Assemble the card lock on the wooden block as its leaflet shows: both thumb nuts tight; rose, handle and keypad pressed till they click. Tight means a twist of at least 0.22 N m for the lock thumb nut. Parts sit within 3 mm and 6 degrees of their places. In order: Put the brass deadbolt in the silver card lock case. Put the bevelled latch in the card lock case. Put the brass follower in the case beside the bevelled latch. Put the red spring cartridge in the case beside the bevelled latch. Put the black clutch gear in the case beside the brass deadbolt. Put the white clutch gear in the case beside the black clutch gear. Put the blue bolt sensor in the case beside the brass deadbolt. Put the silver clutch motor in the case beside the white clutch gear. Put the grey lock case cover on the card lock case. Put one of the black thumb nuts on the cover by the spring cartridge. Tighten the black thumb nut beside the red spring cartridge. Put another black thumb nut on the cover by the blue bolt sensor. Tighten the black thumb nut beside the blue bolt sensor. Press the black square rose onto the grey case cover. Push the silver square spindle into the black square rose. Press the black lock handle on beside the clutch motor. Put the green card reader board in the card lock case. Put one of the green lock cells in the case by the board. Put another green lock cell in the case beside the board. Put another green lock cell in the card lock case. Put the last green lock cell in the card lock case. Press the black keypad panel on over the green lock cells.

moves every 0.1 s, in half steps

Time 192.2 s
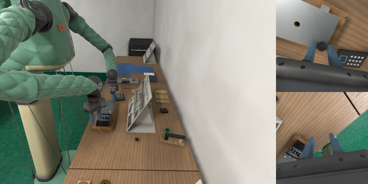C525 R449640458500600500446500416040e391539356 L456671580500600500477500597031e425594700

L498500502500424500500
L500500502500450498500
L500498502500474498500
hold
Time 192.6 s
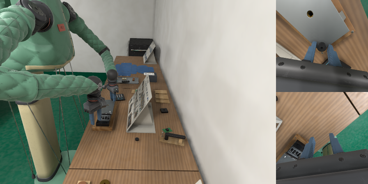C525 R449640458500600500446500416040e391539356 L456671580500600500440500580031e419598699

hold
L498498502500502500469
hold
hold
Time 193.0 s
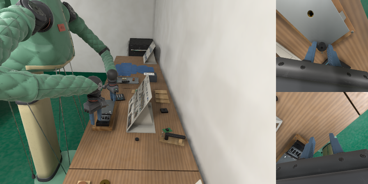C525 R449640458500600500446500416040e391539356 L456671580500600500440500580024e419598699

hold
hold
hold
L498498502500506500500
L498498502500542500500
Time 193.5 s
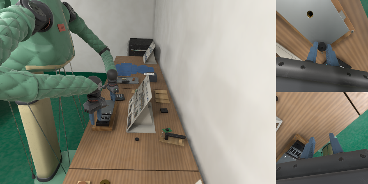C525 R449640458500600500446500416040e391539356 L456671580500600500445500584023e419598699

L498498502500582500500e546468503
L498498502500600500500
L498498502500606500500
L498498502500602500500e551460500
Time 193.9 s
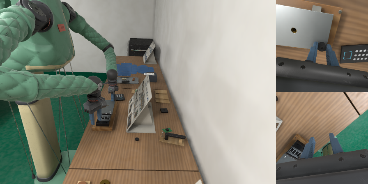C525 R449640458500600500446500416040e391539356 L456671580500600500517500599023e429591700

L498498502500602500500
L498498502500604500500
L498498502500604500500e550460493
L498498502500604502500
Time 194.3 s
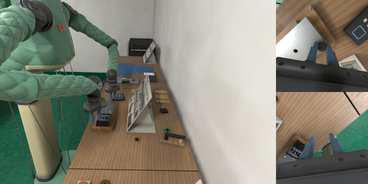C525 R449640458500600500446500416040e391539356 L456671580500600500582500557023e439582700

L498500502500600502500e551458488
L498500502500602500500
L498500502500604500500
L498500502500604500500e552456482
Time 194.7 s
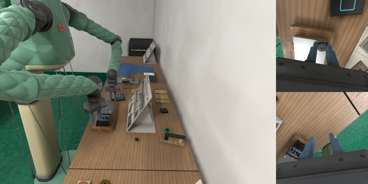C525 R449640458500600500446500416040e391539356 L456671580500600500600500493023e449573698

L498500502500602500500
L498500502500604500500
L498500502500604500500e556450472
L498500502500604500500
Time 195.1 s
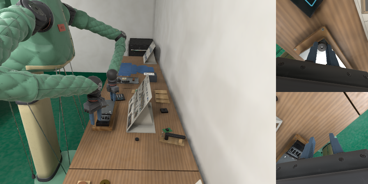C525 R449640458500600500446500416040e391539356 L456671580500600500558500419023e460562694

L498500502500600500500
L498500502500576500500
L498500502502552500515
L498500502502524500508
